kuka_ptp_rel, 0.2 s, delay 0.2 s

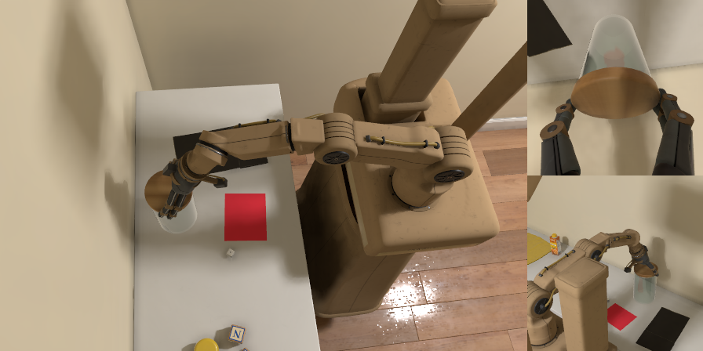R joints 95 68 40 -14 51 -103, 8 -539 963, -5 -47 -88, 99 -10 0, 97, tips 0 -56 123, 10 56 124, -10 55 123. Torso joints 505. Camera 374 -426 1835, -40 10 -91, 11 99 6

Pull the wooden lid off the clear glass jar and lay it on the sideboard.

PTP_REL {A1 0.02, A2 -1.21, A3 -0.41, A4 -0.55, A5 1.92, A6 -0.59}
GRIP(82.4)
